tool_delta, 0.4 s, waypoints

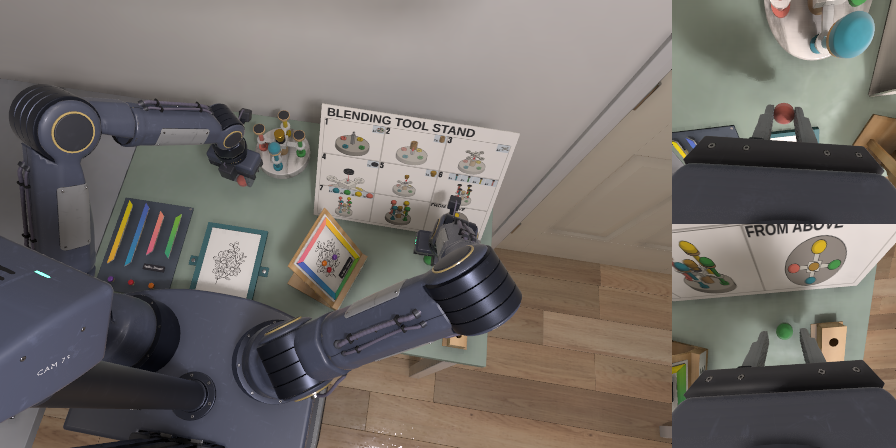R 234 1052 347, 3 98 17, 99 0 -17, 44. L -220 1013 520, 0 100 0, 93 0 -38, 28. Base. Camera 1105, 0 93 37, 100 0 0

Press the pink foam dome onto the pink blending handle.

L531492431500500493492 B500500500
